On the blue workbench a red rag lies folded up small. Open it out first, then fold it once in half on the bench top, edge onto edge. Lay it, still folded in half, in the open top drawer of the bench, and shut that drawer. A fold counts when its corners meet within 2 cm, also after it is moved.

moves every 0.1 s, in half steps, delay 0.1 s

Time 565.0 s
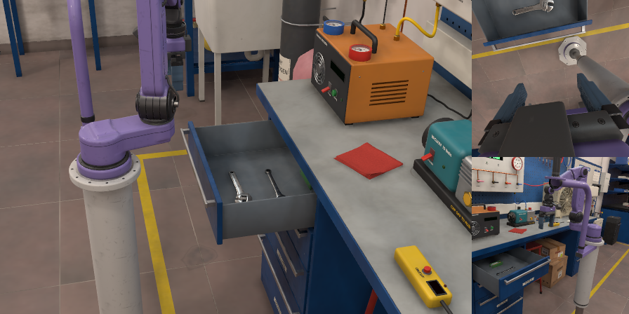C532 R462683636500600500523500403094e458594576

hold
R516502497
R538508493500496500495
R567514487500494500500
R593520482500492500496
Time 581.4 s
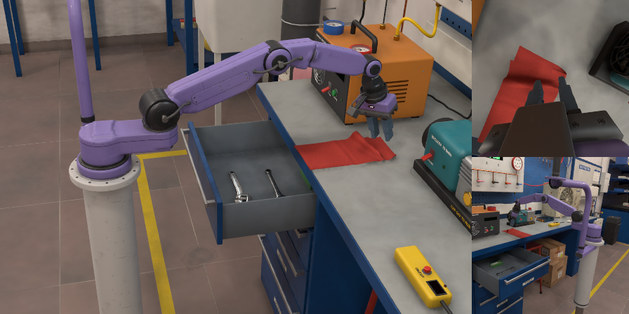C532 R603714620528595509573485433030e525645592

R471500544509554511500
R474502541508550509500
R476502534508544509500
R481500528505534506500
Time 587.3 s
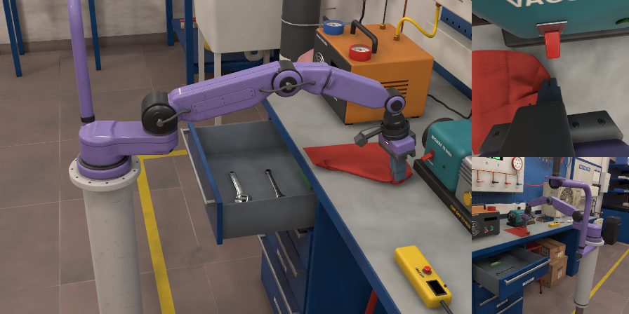C532 R608723582522597503531496405002e531650572

R501508492
hold
hold
hold
R498502494498500501500
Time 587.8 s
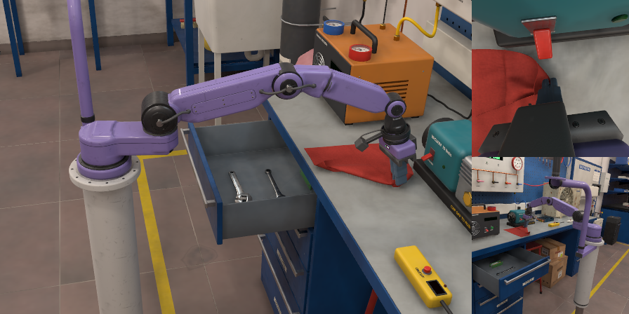C532 R608724580522597503531496405002e531651570

R495502484
R493504472498500501500
R489506468498500501500
R492504473498500501500
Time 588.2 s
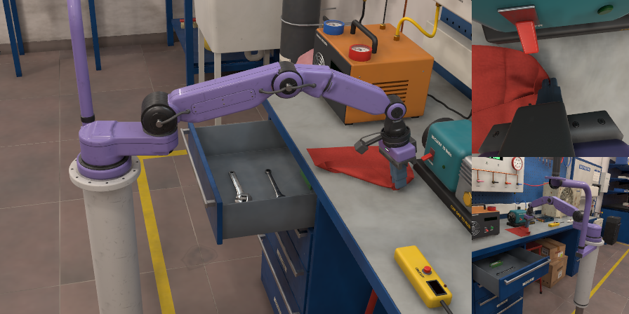C532 R607725576521598502531495405002e531649569

R496502485498500501520
R498502494
hold
hold
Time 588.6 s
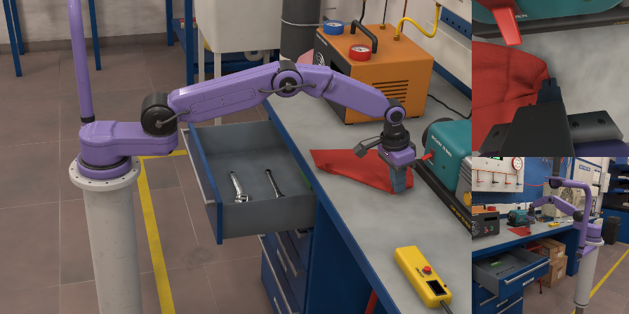C532 R606725573521598501531495405013e531648567

hold
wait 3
R499486498
R495470497
R491458505501504502500
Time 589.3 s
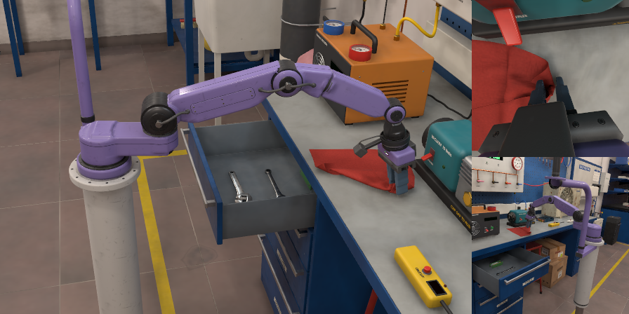C532 R606724573521598501531495405022e530647567

R485454520502508506505
R475462546502514509500
R467472567503520513508
R461484582504524515500
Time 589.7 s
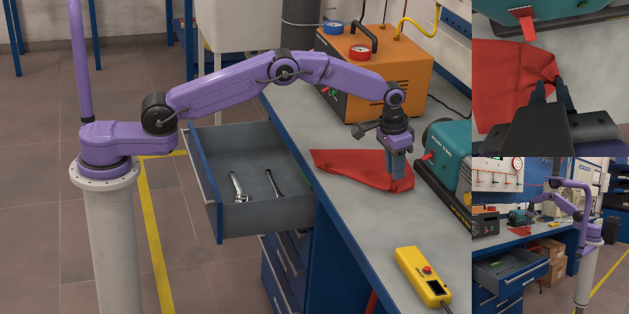C532 R602715577517599501525497403026e528640569

R457492583503526513500
R451500583500526513500
R450506581499524511503
R452506574500522510500
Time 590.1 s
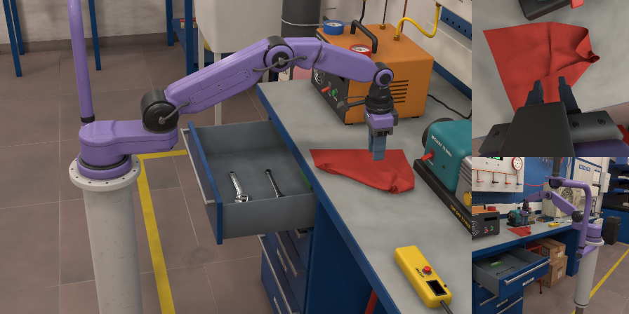C532 R591713598506600500503500400033e524637584

R459506564501520507500
R469506548501516507500
R479504532501510504500
R490502516
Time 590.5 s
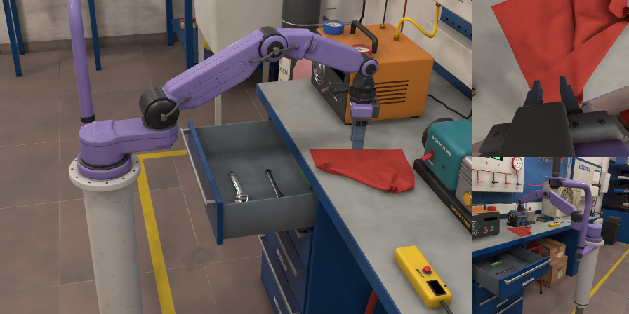C532 R584714610501600500491500400033e522636589

hold
R500500500500500500500
hold
R502502499500502500500
R507516492498514501500
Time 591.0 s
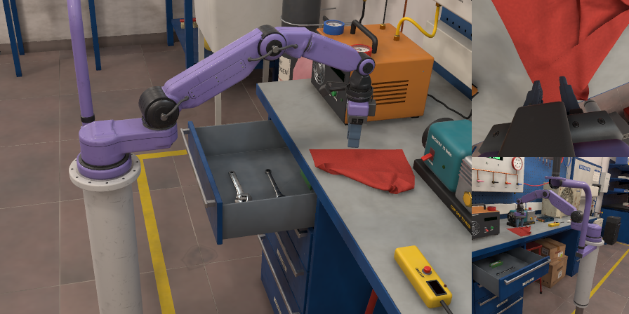C532 R582715612500600500489500401033e522636591

R512534486496526501500
R513548484494532502500
R513552484494530502500
R508538488497520500500
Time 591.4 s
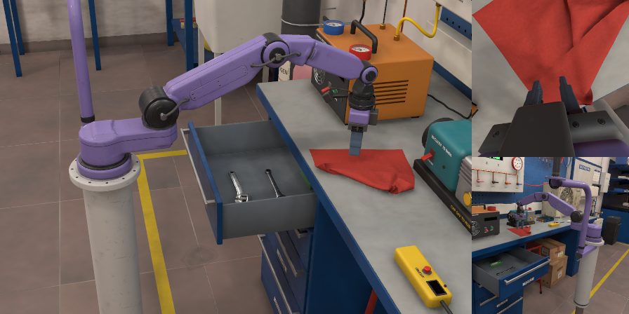C532 R584721610499600498472497404033e524642591

R503520495
R502506499500502500500
hold
R500500500
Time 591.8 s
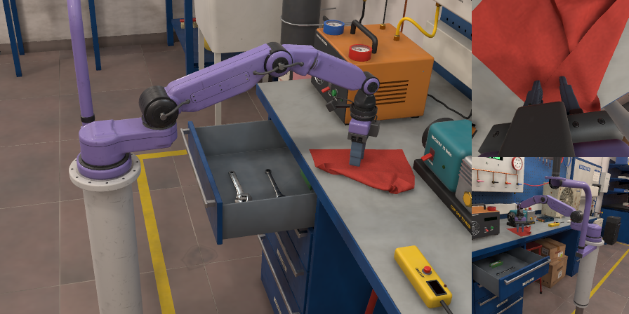C532 R586727608499600496463496407033e526647591

hold
R500500500500500500467
hold
hold
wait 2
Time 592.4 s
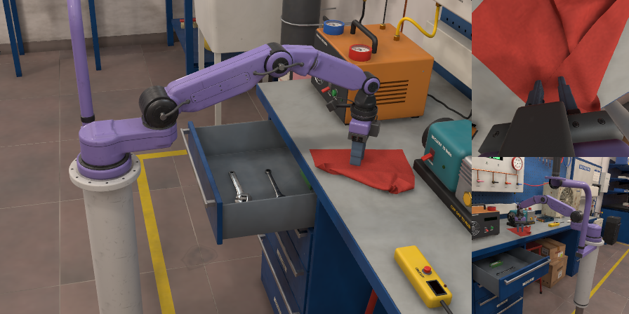C532 R586727608498600496463496407001e526647591

hold
hold
R497496497
R495488494502502499500
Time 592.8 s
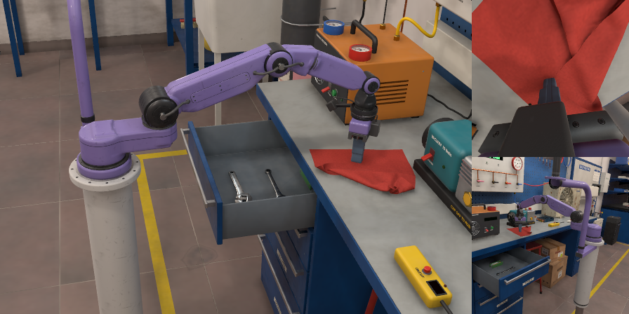C532 R586726608498600496463496407000e526647591

R492480491504502499500
R490476488506502498500
R493480488
R495486494502502499500
